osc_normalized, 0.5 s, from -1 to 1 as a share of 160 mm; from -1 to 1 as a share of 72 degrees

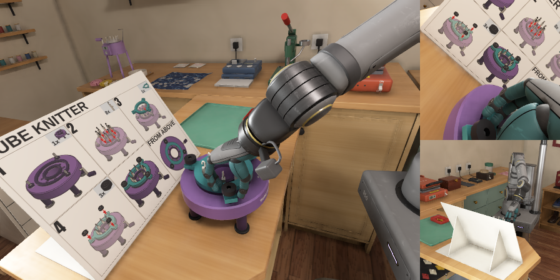R 484 130 121, 0 -1 -100, 94 -35 1, 37, tips 13 15 104, 18 65 105, 3 64 105. Base. Camera 419 448 425, 23 -82 -52, -97 -20 -11

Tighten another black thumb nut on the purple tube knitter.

[-0.009, -0.001, -0.002, -0.002, 0.006, 0.458, 0.09, 0.000, 0.000, 0.000, 0.000, -0.008, 0.003, 0.000, 0.000, 0.000, 0.000, 0.000, 0.000]
